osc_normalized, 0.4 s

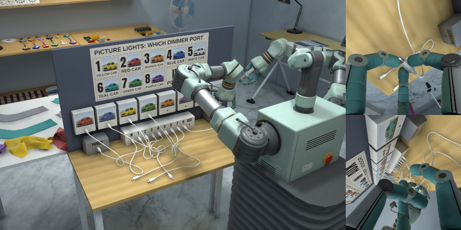R 571 -218 261, 40 56 -73, -91 15 -38, 31, tips 0 29 103, 18 10 147, -18 10 147. L 495 -33 162, 24 -1 -97, 97 -9 24, 13, tips 0 16 132, 12 -7 132, -12 -7 132. Base. Camera -650 927 924, 76 -46 -47, -51 -86 0

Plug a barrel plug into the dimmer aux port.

[0.000, 0.000, 0.000, 0.000, 0.000, 0.000, 0.56, 0.000, 0.000, 0.000, 0.000, 0.000, 0.000, 0.000, 0.000, 0.000, 0.037, 0.032, 0.004, -0.007, -0.027, -0.112, 0.87, 0.000, 0.000, 0.000, 0.000, 0.000, 0.000, 0.000, 0.000, 0.000, 0.000, 0.000, 0.000]
